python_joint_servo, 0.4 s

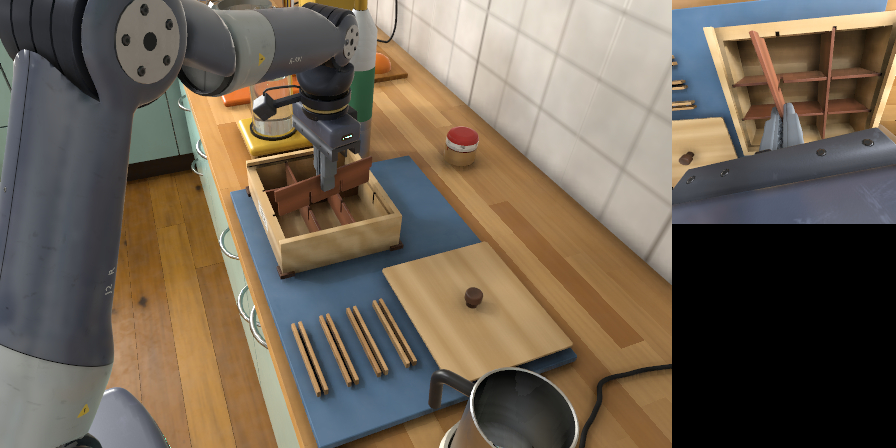R joints -28 39 66 0 75 29, 521 251 1026, 0 0 -100, 0 100 0, 3. Torso joints 505. Camera 184 -292 1499, 41 63 -66, 84 -54 1
arm.servo_j([-0.497, 0.677, 1.145, 0.001, 1.316, 0.500])
arm.gripper.move(0.003)
torso.move(0.505)

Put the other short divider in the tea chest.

arm.servo_j([-0.496, 0.691, 1.163, 0.000, 1.287, 0.541])
arm.gripper.move(0.000)
